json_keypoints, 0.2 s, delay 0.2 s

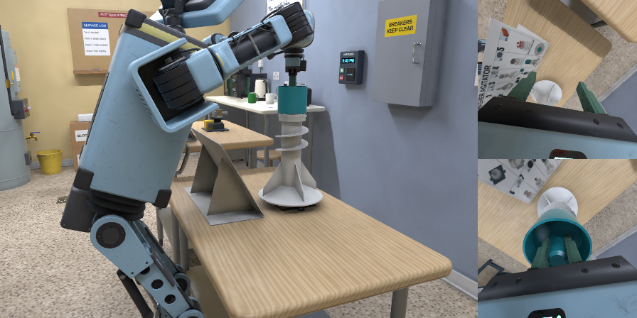R 509 45 410, 0 0 -100, 52 85 0, 27. L 421 353 400, 0 0 -100, 95 31 0, 80. Base. Camera -125 -1123 494, 34 91 -24, 94 -35 -1
{"right": {"points": [509.4, 44.7, 529.6, 496.7, 24.6, 409.6, 521.5, 65.0, 409.6]}, "left": {"points": [420.6, 352.8, 520.4, 468.1, 368.7, 400.4, 373.1, 337.6, 400.3]}, "base": [0.0, 0.0, 0.000]}

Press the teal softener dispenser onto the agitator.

{"right": {"points": [510.3, 44.2, 526.8, 504.6, 35.6, 406.8, 515.3, 53.0, 406.8]}, "left": {"points": [420.6, 352.7, 520.2, 468.1, 368.5, 400.2, 373.2, 337.4, 400.2]}}
